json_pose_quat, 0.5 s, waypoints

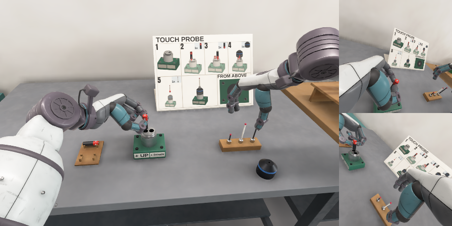R 641 -222 974, 0 0 -100, 100 5 0, 77, tips 22 9 153, 34 107 155, 9 107 154. L 757 58 963, -32 -74 -59, -93 38 2, 1, tips 24 -41 133, 27 -71 136, 9 -55 81. Camera 298 224 1343, 72 -38 -58, -46 -89 1
{"right": {"position": [0.641, -0.222, 0.974], "rotation": [0.001, 0.690, 0.724, 0.001], "gripper": 0.077, "thumb": [0.022, 0.009, 0.153], "index": [0.034, 0.107, 0.155], "middle": [0.009, 0.107, 0.154]}, "left": {"position": [0.757, 0.058, 0.963], "rotation": [0.379, 0.503, -0.738, 0.242], "gripper": 0.001, "thumb": [0.024, -0.041, 0.133], "index": [0.027, -0.071, 0.136], "middle": [0.009, -0.055, 0.081]}}

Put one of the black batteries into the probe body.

{"right": {"position": [0.641, -0.222, 0.975]}, "left": {"position": [0.757, 0.059, 0.959], "rotation": [0.384, 0.502, -0.735, 0.245], "gripper": 0.000, "thumb": [0.024, -0.044, 0.132], "index": [0.028, -0.067, 0.134]}}
